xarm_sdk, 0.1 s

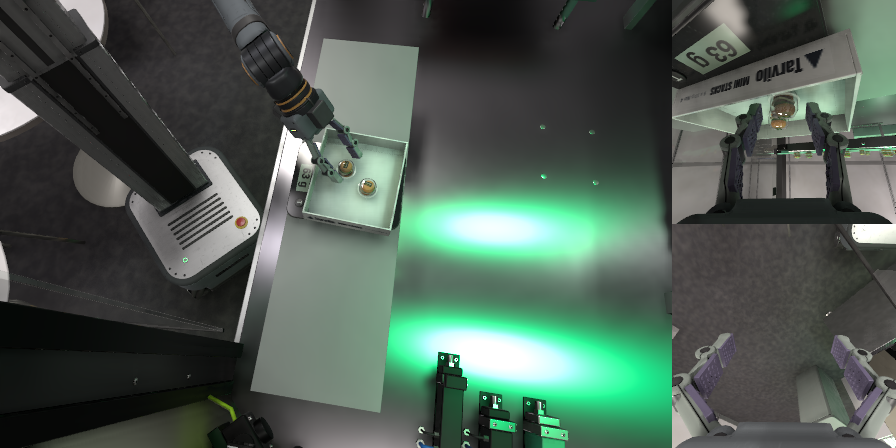R 393 -548 174, 0 0 -100, 0 100 0, 106. L 461 352 54, 60 19 -78, -31 95 -1, 52. Camera 755 146 717, -29 17 -94, 59 81 -3
right.set_servo_cartesian([392.9, -547.8, 174.4, 180.0, -0.1, 180.0])
right.set_gripper_position(850)
left.set_servo_cartesian([461.2, 351.9, 54.0, -179.6, 38.7, -161.8])
left.set_gripper_position(420)

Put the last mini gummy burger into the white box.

right.set_servo_cartesian([392.9, -547.9, 174.5, 179.9, -0.2, 180.0])
left.set_servo_cartesian([461.3, 351.7, 54.0, -179.7, 38.8, -161.9])
